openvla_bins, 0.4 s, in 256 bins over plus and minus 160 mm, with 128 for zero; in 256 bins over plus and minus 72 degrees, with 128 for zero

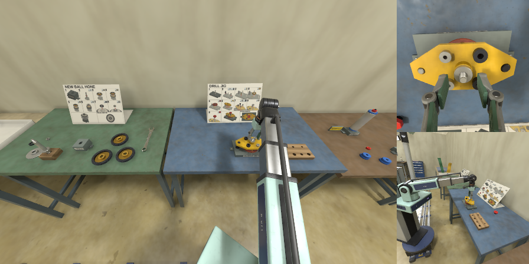R 340 31 807, 0 71 71, -100 0 -1, 44. Base. Camera 716, 0 -71 -71

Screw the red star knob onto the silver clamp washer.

161 100 143 128 119 119 132 128 128 128
